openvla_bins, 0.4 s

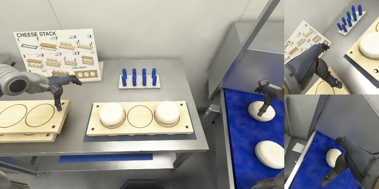R 548 40 651, -3 65 76, 44 -68 59, 96, tips 15 -31 112, 21 124 113, 4 124 113, -13 125 110, -29 120 89. L -312 6 596, 0 62 79, -27 76 -60, 96, tips 15 25 115, 21 -119 116, 5 -120 117, -12 -120 114, -28 -116 94. Base. Head 0 52. Camera 635, 0 -62 -78

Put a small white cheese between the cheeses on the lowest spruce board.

181 130 139 128 140 141 255 128 128 128 128 128 128 128 128 128 128 128 128 128 128 128 128 128 128 128 128 128 255 128 128 128 128 128 128 128 128 128 128 128 128 128 128 128 128 128 128 128 128
